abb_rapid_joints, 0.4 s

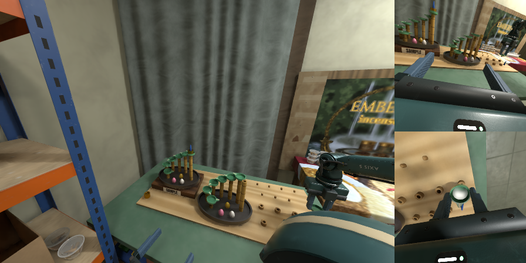R joints 63 122 -91 89 -74 67 -158, 129 -683 78, 0 0 -100, -85 -52 0, 42. L joints 28 22 -73 112 155 7 58, 344 -157 111, 33 -94 7, -94 -34 0, 110. Torso joints 355. Base. Head -38 18. Camera 103 -57 528, 75 -58 -31, -61 -79 0
T_ROB_R: MoveAbsJ [62.8,122.4,-90.7,89.1,-74.1,66.7,-158.2], vmax, fine, tool0;
T_ROB_R: g_MoveTo 41.5;
T_ROB_L: MoveAbsJ [27.9,22.0,-73.1,111.7,155.3,7.0,57.6], vmax, fine, tool0;
T_ROB_L: g_MoveTo 110.0;
Set_torso [355.5];
Set_base [0.0,0.0,0.0];
Set_head [-37.9,17.9];

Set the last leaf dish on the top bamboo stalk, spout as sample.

T_ROB_R: MoveAbsJ [58.7,124.4,-81.7,93.9,-73.4,71.1,-137.5], vmax, fine, tool0;
T_ROB_R: g_MoveTo 39.1;
